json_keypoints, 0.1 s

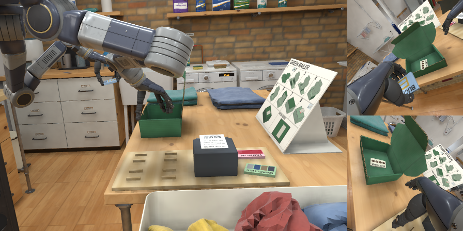R 404 -143 995, 2 0 -100, 100 -2 2, 96, tips 15 -12 123, 21 105 125, 4 106 126, -13 107 122, -28 104 102. L 436 191 1074, 15 -8 -99, -85 50 -17, 50, tips 16 -13 124, 22 -78 126, 4 -78 126, -13 -78 121, -27 -74 109. Base. Camera -206 -981 1283, 62 73 -28, 75 -65 -5
{"right": {"points": [401.1, -143.5, 1115.4, 345.6, -141.6, 994.2, 461.5, -144.2, 996.5], "thumb": [15.3, -12.0, 123.0], "index": [20.7, 104.5, 124.6], "middle": [3.6, 106.4, 125.6], "ring": [-12.8, 107.2, 121.9], "little": [-28.0, 104.3, 102.2]}, "left": {"points": [418.4, 201.1, 1191.8, 406.7, 208.5, 1067.6, 466.2, 173.6, 1079.6], "thumb": [16.1, -13.1, 124.2], "index": [22.0, -78.0, 125.5], "middle": [3.5, -78.3, 125.7], "ring": [-13.2, -78.1, 121.5], "little": [-27.3, -74.3, 109.2]}, "base": [0.0, 0.0, 0.000]}

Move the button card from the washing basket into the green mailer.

{"right": {"points": [417.3, -192.1, 1112.2, 361.4, -184.0, 991.4, 476.2, -200.7, 992.9], "thumb": [15.3, -12.1, 123.4], "index": [20.6, 105.5, 124.7], "middle": [3.6, 106.6, 125.5], "little": [-28.0, 104.6, 102.3]}, "left": {"points": [418.6, 200.7, 1191.5, 413.1, 204.4, 1068.6, 460.2, 176.9, 1078.1], "thumb": [15.1, -31.1, 122.2], "index": [21.5, -68.0, 124.4], "middle": [3.9, -73.1, 124.6], "ring": [-13.2, -75.5, 121.0], "little": [-27.4, -75.0, 109.3]}}
